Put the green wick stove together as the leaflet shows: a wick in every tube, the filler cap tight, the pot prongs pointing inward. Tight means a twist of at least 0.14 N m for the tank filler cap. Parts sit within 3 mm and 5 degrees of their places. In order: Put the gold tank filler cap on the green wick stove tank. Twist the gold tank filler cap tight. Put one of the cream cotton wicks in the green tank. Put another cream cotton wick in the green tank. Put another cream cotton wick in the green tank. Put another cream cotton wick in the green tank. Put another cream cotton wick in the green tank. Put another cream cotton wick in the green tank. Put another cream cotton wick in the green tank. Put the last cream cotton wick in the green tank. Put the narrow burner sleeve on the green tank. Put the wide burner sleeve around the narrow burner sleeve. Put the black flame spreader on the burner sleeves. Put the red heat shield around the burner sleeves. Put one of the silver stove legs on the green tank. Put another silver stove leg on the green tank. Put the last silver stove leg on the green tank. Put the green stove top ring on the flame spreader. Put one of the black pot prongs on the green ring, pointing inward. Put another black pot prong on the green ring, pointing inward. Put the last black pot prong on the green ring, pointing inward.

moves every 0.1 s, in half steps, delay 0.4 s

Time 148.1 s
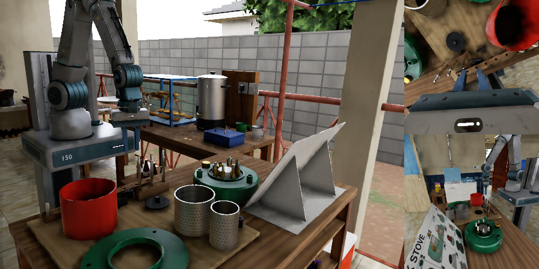C515 R442573464499600502411500455024e401444498

R411522449498494500500
R416540454
R431564462498496502500
R447582470498494500500
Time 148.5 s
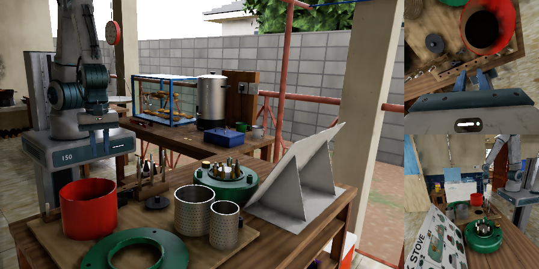C515 R421573453500600502412501452024e393443495

R469584483
R485572492498498500500
R496546499
R500522500
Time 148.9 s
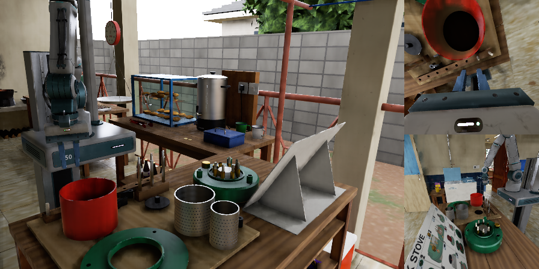C515 R403582443500600501414501449024e393446484

R500508500
hold
hold
hold
